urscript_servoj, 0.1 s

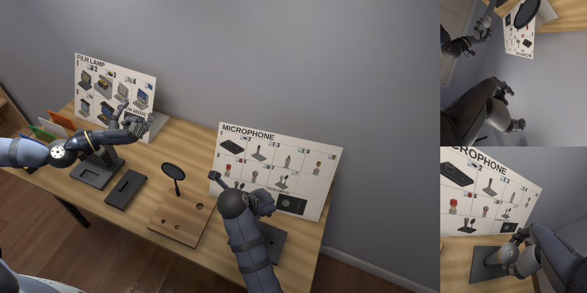R joints 25 25 -36 113 1 -103 64, 517 -191 1000, 0 0 -100, 87 -49 0, 44, tips 15 16 124, 24 74 125, 6 74 126, -10 43 56, -22 42 51. L joints 63 72 -87 127 -51 -27 4, 558 199 1221, 95 0 31, -12 92 36, 39, tips 16 -10 124, 15 -84 125, 6 -43 74, -10 -40 66, -22 -40 59. Torso joints 843. Camera 136 -241 1776, 57 25 -78, 41 -91 1
servoj([0.4364, 0.4301, -0.6303, 1.9791, 0.0170, -1.7940, 1.1102]) # right
rq_move(139) # right
set_thumb([0.015, 0.016, 0.124]) # right
set_index([0.024, 0.074, 0.125]) # right
set_middle([0.006, 0.074, 0.126]) # right
set_ring([-0.010, 0.043, 0.056]) # right
set_little([-0.022, 0.042, 0.051]) # right
servoj([1.0982, 1.2580, -1.5178, 2.2200, -0.8839, -0.4785, 0.0687]) # left
rq_move(152) # left
set_thumb([0.016, -0.010, 0.124]) # left
set_index([0.015, -0.084, 0.125]) # left
set_middle([0.006, -0.043, 0.074]) # left
set_ring([-0.010, -0.040, 0.066]) # left
set_little([-0.022, -0.040, 0.059]) # left
set_torso([0.843])

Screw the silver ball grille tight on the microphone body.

servoj([0.4320, 0.4462, -0.6306, 1.9893, 0.0357, -1.7721, 1.0841]) # right
rq_move(137) # right
set_thumb([0.015, 0.014, 0.124]) # right
set_index([0.024, 0.076, 0.125]) # right
set_middle([0.006, 0.076, 0.126]) # right
set_ring([-0.011, 0.043, 0.056]) # right
set_little([-0.021, 0.041, 0.051]) # right
servoj([1.0984, 1.2582, -1.5181, 2.2212, -0.8828, -0.4791, 0.0671]) # left
set_little([-0.022, -0.040, 0.060]) # left
